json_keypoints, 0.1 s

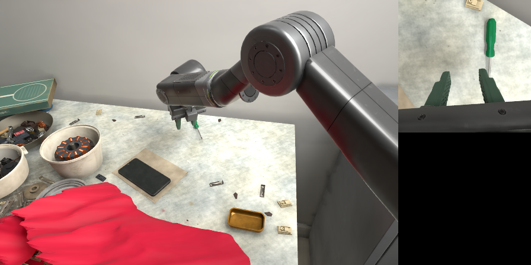R 853 55 63, 36 -5 -93, -16 -99 0, 42. Camera 183 368 613, 69 -37 -63, -51 -86 -5
{"arm": {"points": [810.2, 61.2, 175.2, 857.9, 85.3, 63.5, 848.2, 24.2, 63.2]}}

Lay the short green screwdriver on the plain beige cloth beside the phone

{"arm": {"points": [821.8, 28.8, 171.7, 879.4, 45.6, 63.3, 863.9, -14.2, 63.4]}}
